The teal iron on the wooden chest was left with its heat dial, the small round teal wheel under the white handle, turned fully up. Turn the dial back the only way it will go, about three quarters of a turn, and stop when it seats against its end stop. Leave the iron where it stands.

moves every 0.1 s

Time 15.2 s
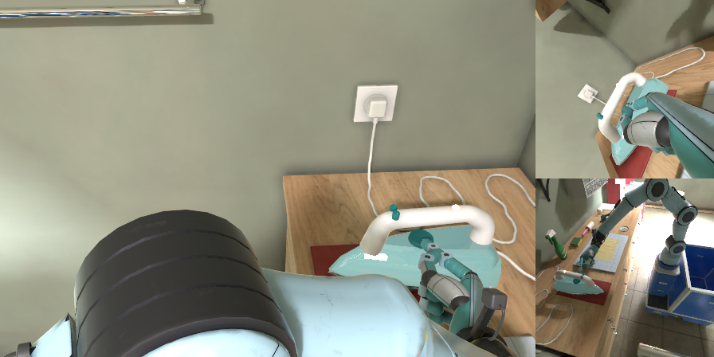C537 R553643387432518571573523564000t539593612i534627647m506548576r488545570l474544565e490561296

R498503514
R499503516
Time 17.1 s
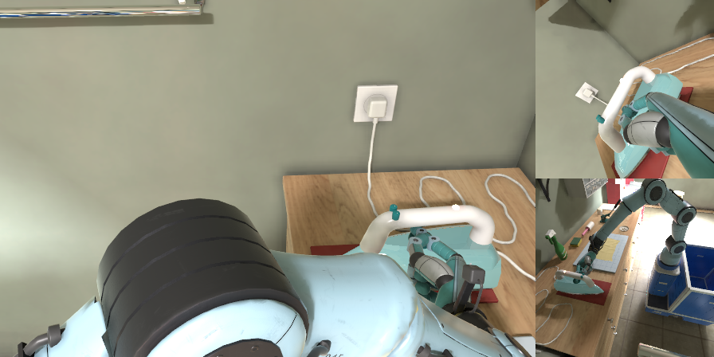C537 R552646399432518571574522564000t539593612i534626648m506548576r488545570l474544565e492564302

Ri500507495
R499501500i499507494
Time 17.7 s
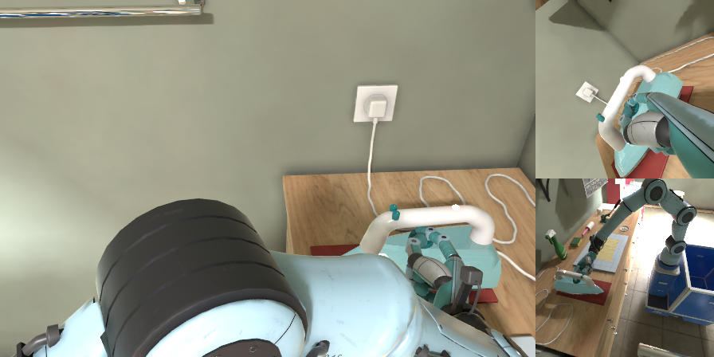C537 R551647399432518571573522564000t539593612i536634639m506548576r488545570l474544565e492564302

R498500496i498502500
R498500495i498501501
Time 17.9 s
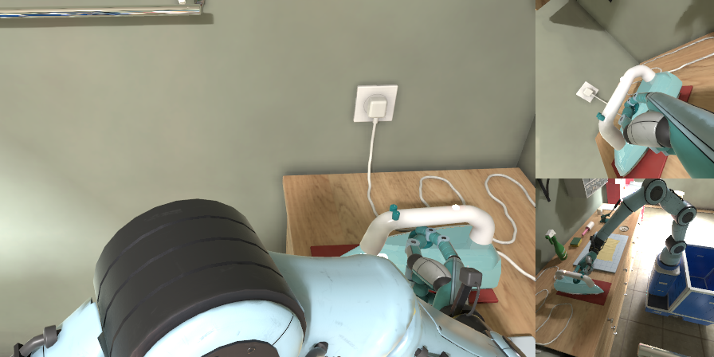C537 R551647398432518571573522564000t539593612i536636639m506548576r488545570l474544565e492564302

R499501495i497500502
R500501495i497499502
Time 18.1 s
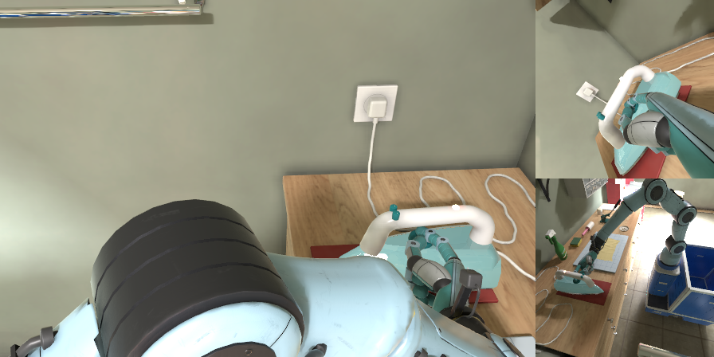C537 R551647397432518571574522564000t539593612i536636640m506548576r488545570l474544565e491563301

R500501495i497498502
R500501494i497498502
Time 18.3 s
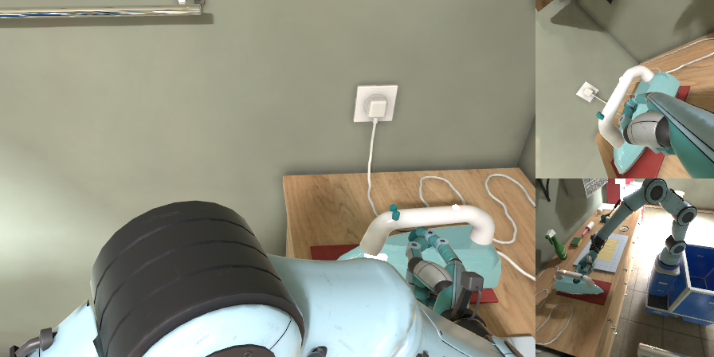C537 R551647396432518571574522564000t539593612i536636641m506548576r488545570l474544565e491563301

R500501494i497497502
R501500495i496498502
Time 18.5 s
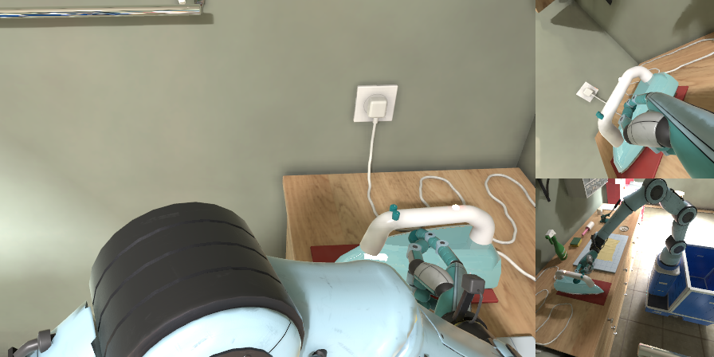C537 R551647395432518571574522564000t539593612i536635642m506548576r488545570l474544565e491563301

R502500495i496498502
R503500495i496496502
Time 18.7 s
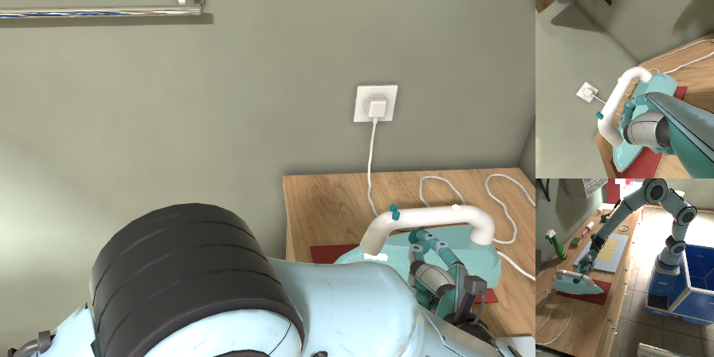C537 R552646395432518571574522564000t539593612i535634643m506548576r488545570l474544565e491563300

R503501495i496494503
Ri496494502
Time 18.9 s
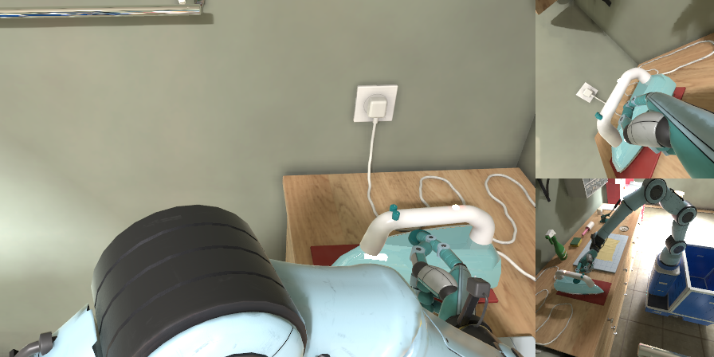C537 R552646394432518571574522564000t539593612i534631644m506548576r488545570l474544565e492563300

R502501497
hold
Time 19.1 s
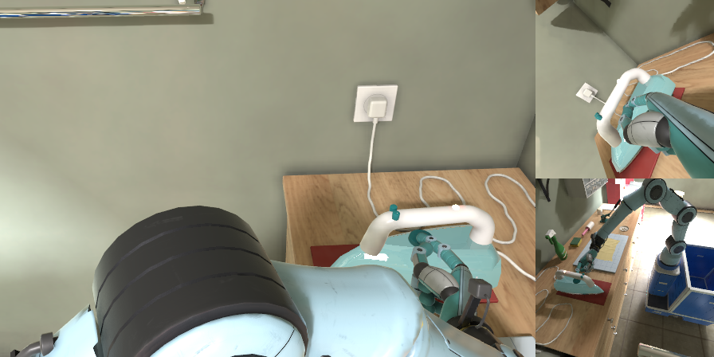C537 R552646394432518571574522564000t539593612i534629645m506548576r488545570l474544565e492563300

Ri497498501
hold
Ri497500500
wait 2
R499502500i498501500
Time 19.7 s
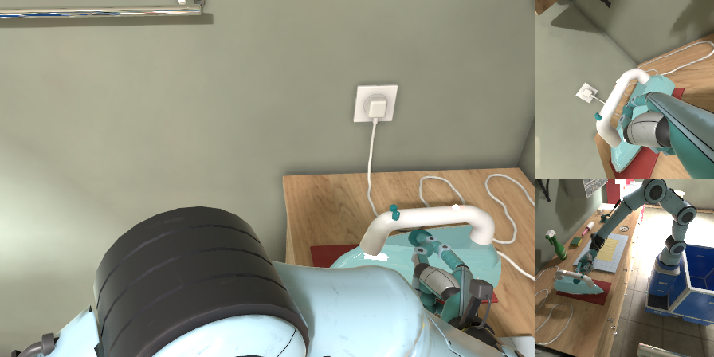C537 R553646393432518571574522564000t539593612i534629645m506548576r488545570l474544565e492563300

hold
R497501501i498502500
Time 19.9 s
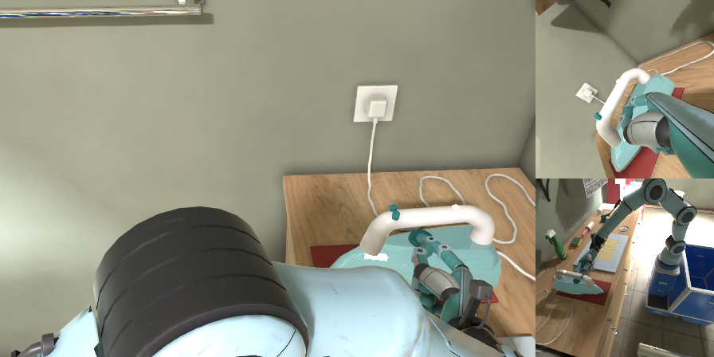C537 R552647393432518571574521564000t539593612i534629645m506548576r488545570l474544565e492563300

R496501501
R495501502i497502499
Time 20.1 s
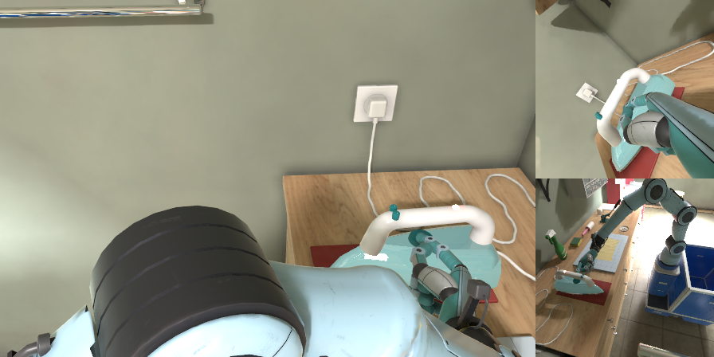C537 R552646393433518572574522564000t539593612i534631645m506548576r488545570l474544565e492563300

R495502503i497502499
R495502504
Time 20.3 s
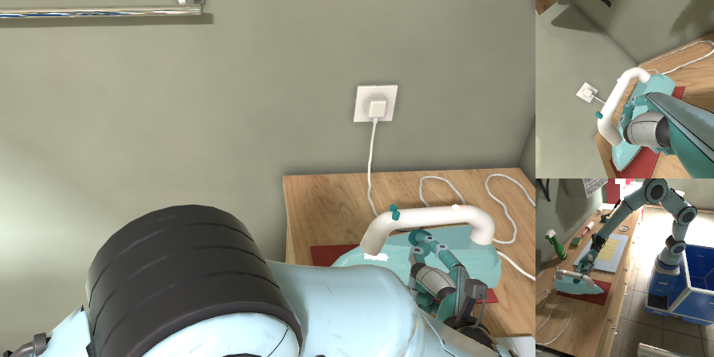C537 R551647394433518572574521564000t539593612i535632644m506548576r488545570l474544565e491563300

R495502505i497500500
Ri497499500
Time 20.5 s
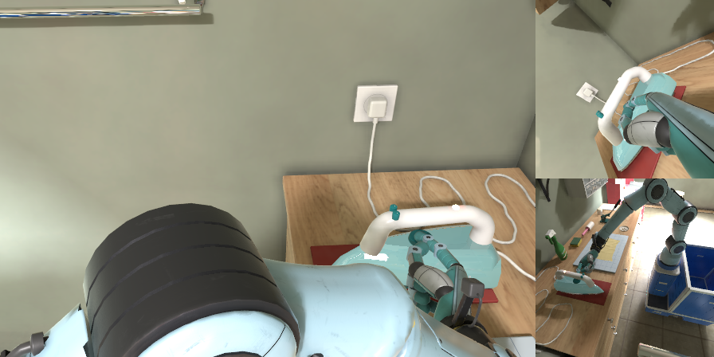C537 R551647394433518572574521564000t539593612i535633644m506548576r488545570l474544565e491563300

R497501504
Ri496498501
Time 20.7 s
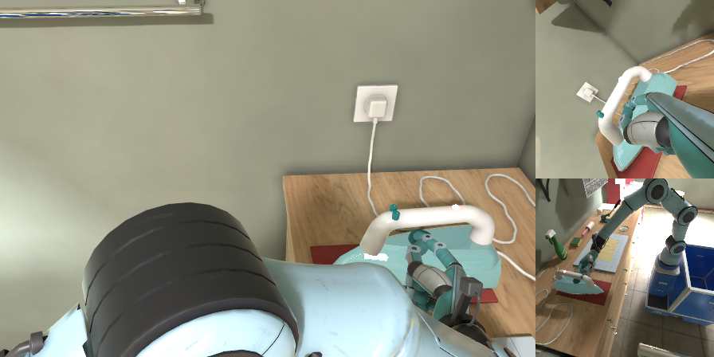C537 R550647395433518572574521564000t539593612i535632644m506548576r488545570l474544565e490563300

hold
Ri496497501
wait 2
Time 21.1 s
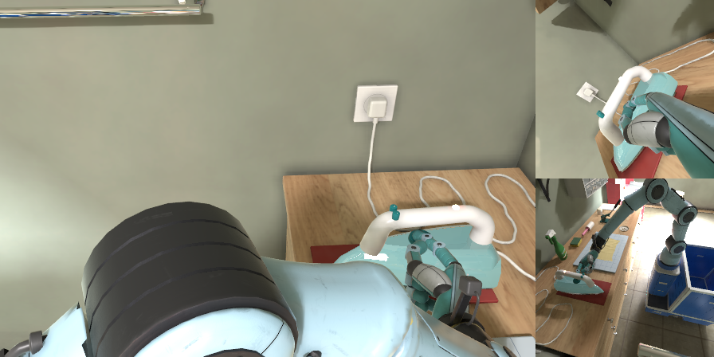C537 R550647395433518572574521564000t539593612i534632644m506548576r488545570l474544565e490563300

R498502501
R497503500i497497501
R498503499
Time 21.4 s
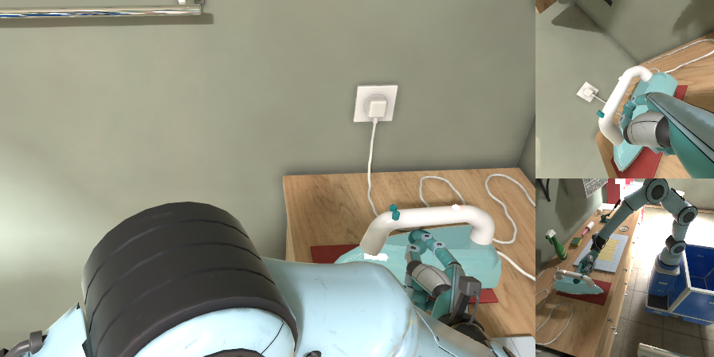C537 R550647395433518572574521564000t539593612i535632644m506548576r488545570l474544565e490563300

R499503498
R500502497
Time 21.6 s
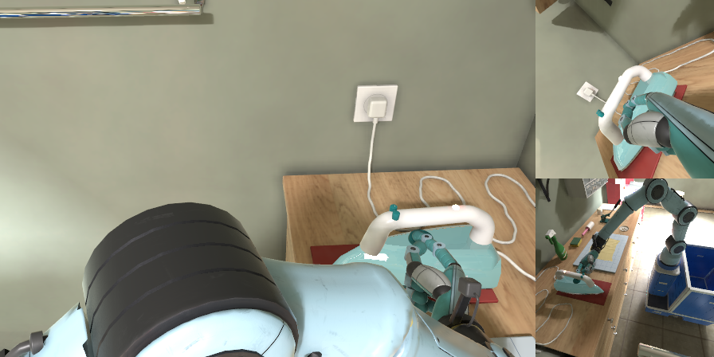C537 R550647395433518572574521564000t539593612i535632644m506548576r488545570l474544565e490563300

R501502496i495496502
R502502496
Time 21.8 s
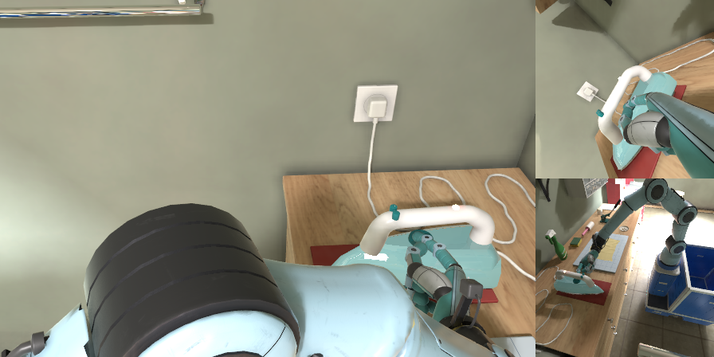C537 R550647394433518572574521564000t539593612i535631644m506548576r488545570l474544565e491563300

R504502496
R504502496i494497501
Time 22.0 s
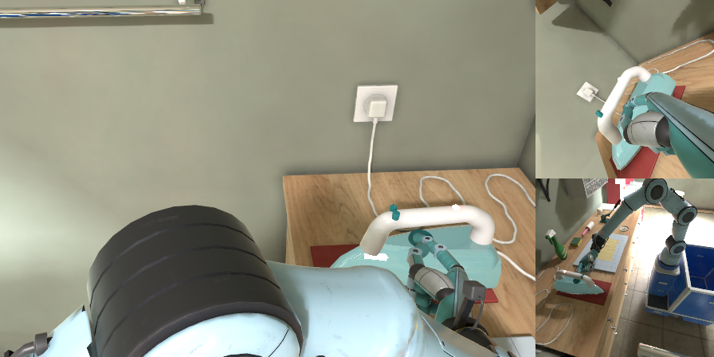C537 R551647393432518571574521564000t539593612i535629645m506548576r488545570l474544565e491563300

R505502497
R505502498
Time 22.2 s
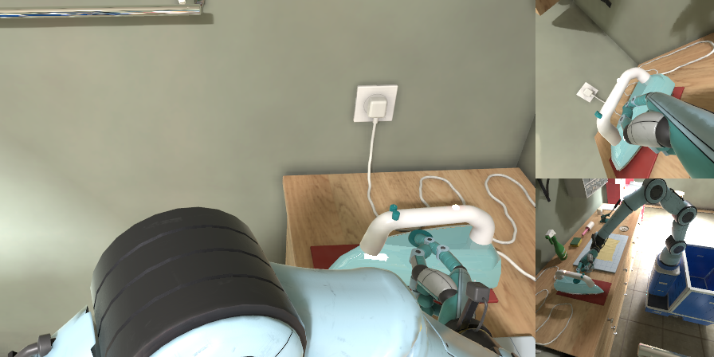C537 R552647393432518571574521564000t539593612i535628645m506548576r488545570l474544565e492563299

R505502499i495500500
R506501499i495501500
